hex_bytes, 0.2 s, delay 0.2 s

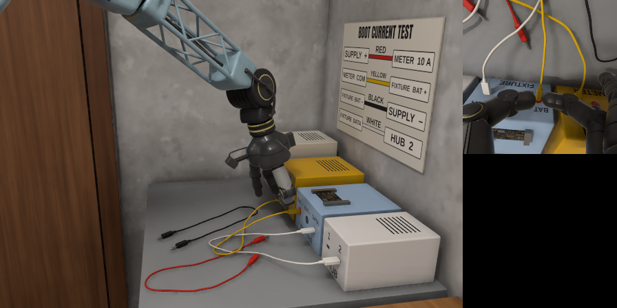R 120 377 889, 28 96 7, -25 0 97, 9, tips 0 -18 158, 30 95 176, 0 14 161, -30 95 177. Camera 1261, 0 28 96, 100 0 0

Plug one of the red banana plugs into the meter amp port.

7F580578A8008007FFE3D8008008008008697B380080080080086B7A9
